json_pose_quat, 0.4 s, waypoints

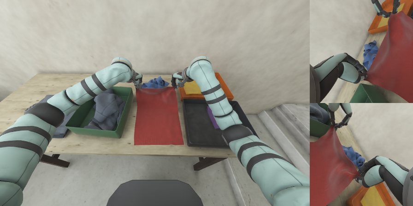R 610 -114 940, 6 3 -100, 89 45 7, 0, tips 12 34 103, 17 46 104, 3 47 104. L 613 94 939, 10 8 -99, -93 36 -6, 0, tips 13 -34 104, 17 -44 105, 3 -44 104. Base. Head 0 40. Camera 165 0 1327, 64 0 -76, 0 -100 0
{"right": {"position": [0.610, -0.114, 0.940], "rotation": [0.017, 0.523, 0.852, 0.029], "gripper": 0.000, "thumb": [0.012, 0.034, 0.103], "index": [0.017, 0.046, 0.104], "middle": [0.003, 0.047, 0.104]}, "left": {"position": [0.613, 0.094, 0.939], "rotation": [0.064, -0.565, 0.823, 0.005], "gripper": 0.000, "thumb": [0.013, -0.034, 0.104], "index": [0.017, -0.044, 0.105], "middle": [0.003, -0.044, 0.104]}, "base": [0.000, 0.000, 0.000], "head": [0.000, 0.699]}

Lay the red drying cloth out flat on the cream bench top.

{"right": {"position": [0.649, -0.115, 0.878], "rotation": [0.013, 0.573, 0.819, 0.015], "thumb": [0.013, 0.039, 0.101], "index": [0.017, 0.042, 0.102], "middle": [0.003, 0.046, 0.104]}, "left": {"position": [0.651, 0.095, 0.879], "rotation": [0.086, -0.613, 0.784, 0.046], "thumb": [0.014, -0.042, 0.101], "index": [0.017, -0.038, 0.103], "middle": [0.004, -0.043, 0.103]}}
